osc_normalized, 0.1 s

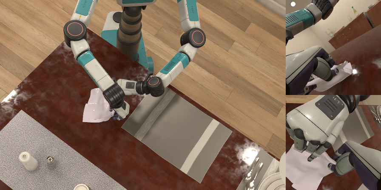R 644 -200 98, -12 -44 -89, 24 86 -45, 0, tips 15 36 122, 21 52 120, 4 49 124, -13 48 120, -28 50 106. L 539 -179 102, -12 -44 -89, 24 86 -45, 1, tips 14 -36 122, 21 -52 120, 4 -51 123, -13 -48 119, -28 -75 108. Camera 1191 -333 1557, -38 18 -91, 17 98 12

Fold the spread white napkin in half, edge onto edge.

[0.014, 0.031, -0.061, -0.042, 0.012, -0.015, 1.00, 0.000, 0.000, 0.000, 0.000, 0.000, 0.000, 0.000, 0.000, 0.000, 0.000, 0.000, 0.000, 0.000, 0.000, 0.000, 0.014, 0.038, -0.061, -0.041, 0.016, -0.012, 1.00, 0.000, 0.000, 0.000, 0.000, 0.000, 0.000, 0.000, 0.000, 0.000, 0.000, 0.000, 0.000, 0.000, 0.000, 0.000]
